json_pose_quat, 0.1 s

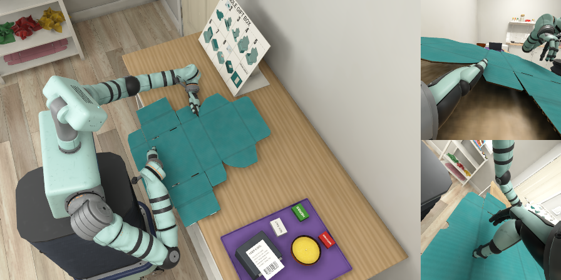R 313 29 879, 9 20 -97, 14 97 21, 68, tips 13 -1 105, 18 79 106, 3 80 105. L 509 242 835, -63 -48 -61, -49 85 -17, 25, tips 46 -87 62, 22 -121 81, 4 -129 86. Base. Camera 297 -733 2202, 17 51 -84, 95 -30 1
{"right": {"position": [0.313, 0.029, 0.879], "rotation": [0.038, 0.076, 0.991, 0.105], "gripper": 0.068, "thumb": [0.013, -0.001, 0.105], "index": [0.018, 0.079, 0.106], "middle": [0.003, 0.080, 0.105]}, "left": {"position": [0.509, 0.242, 0.835], "rotation": [0.401, 0.196, -0.875, 0.185], "gripper": 0.025, "thumb": [0.046, -0.087, 0.062], "index": [0.022, -0.121, 0.081], "middle": [0.004, -0.129, 0.086]}, "base": [0.000, 0.000, 0.000]}

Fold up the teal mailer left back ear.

{"right": {"position": [0.359, 0.030, 0.886], "rotation": [0.111, 0.130, 0.984, 0.040], "gripper": 0.050, "thumb": [0.013, 0.009, 0.105], "index": [0.018, 0.068, 0.106], "middle": [0.003, 0.068, 0.105]}, "left": {"rotation": [0.401, 0.196, -0.875, 0.186], "gripper": 0.024, "thumb": [0.046, -0.088, 0.063], "index": [0.023, -0.120, 0.081]}}
